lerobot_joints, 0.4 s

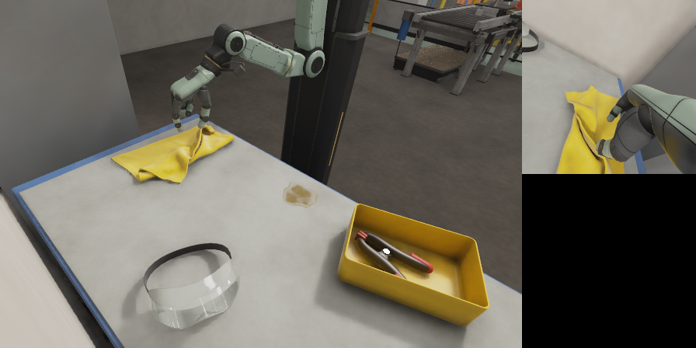R joints 10 -14 129 -4 -73 10, 487 -65 84, 11 2 -99, 94 -33 9, 26, tips 19 25 149, 20 87 150, 8 53 90, -13 48 80. Torso joints 730. Camera 921 573 525, -60 -49 -64, -67 74 5
{"j1.pos": 10.5, "j2.pos": -13.7, "j3.pos": 128.7, "j4.pos": -3.6, "j5.pos": -72.6, "j6.pos": 9.7, "grip.pos": 22, "thumb_x.pos": 19.3, "thumb_y.pos": 24.9, "thumb_z.pos": 148.6, "index_x.pos": 19.7, "index_y.pos": 87.0, "index_z.pos": 150.3, "middle_x.pos": 8.2, "middle_y.pos": 52.7, "middle_z.pos": 89.7, "ring_x.pos": -13.5, "ring_y.pos": 48.4, "ring_z.pos": 79.6, "t1.pos": 730.0}

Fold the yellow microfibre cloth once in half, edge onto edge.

{"j1.pos": -6.4, "j2.pos": -6.6, "j3.pos": 121.6, "j4.pos": -30.3, "j5.pos": -82.1, "j6.pos": 43.1, "grip.pos": 22, "thumb_x.pos": 19.4, "thumb_y.pos": 24.9, "thumb_z.pos": 148.6, "index_x.pos": 19.6, "index_y.pos": 87.2, "index_z.pos": 150.3, "middle_x.pos": 8.1, "middle_y.pos": 52.6, "middle_z.pos": 89.7, "ring_x.pos": -13.5, "ring_y.pos": 48.4, "ring_z.pos": 79.7, "t1.pos": 730.0}
